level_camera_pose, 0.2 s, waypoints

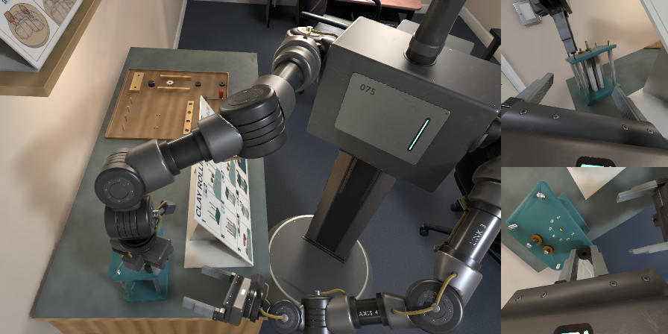R -172 735 313, 0 100 0, 95 0 -32, 24. L -68 799 297, -95 0 30, 26 50 83, 110. Base. Camera 920, 5 77 64, 100 -7 0
R457684328500600500595500468024 L483700324405500530526550583110 B500500500

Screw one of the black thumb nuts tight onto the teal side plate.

R457684328500600500595500468000
